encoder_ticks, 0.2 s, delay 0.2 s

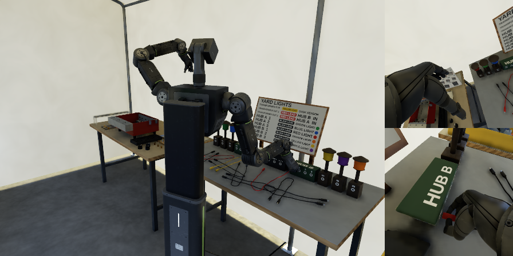R joints 8 11 18 85 -14 -79 112, 476 -446 859, 51 9 -85, -43 -84 -34, 2, tips 9 27 90, 16 45 93, 6 38 53, -8 36 47, -18 35 42. L joints -8 131 34 97 117 -70 29, 480 305 1446, 0 0 -100, -100 0 0, 81, tips 13 10 103, 18 -89 104, 3 -90 105, -11 -90 102, -24 -88 86. Torso joints 870. Base. Camera -1126 -606 1570, 84 46 -28, 48 -88 0
2141,2172,2251,3011,1891,1151,3319,2,9,27,90,16,45,93,6,38,53,-8,36,47,-18,35,42,1952,3539,2440,3149,3377,1250,2380,81,13,10,103,18,-89,104,3,-90,105,-11,-90,102,-24,-88,86,870,0,0,2048

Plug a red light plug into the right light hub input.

2153,2173,2248,2997,1888,1153,3320,0,15,37,86,19,32,83,6,38,53,-9,36,47,-18,35,42,1950,3541,2441,3148,3377,1251,2380,81,13,10,103,18,-89,104,3,-90,105,-11,-90,102,-24,-88,86,870,0,0,2048
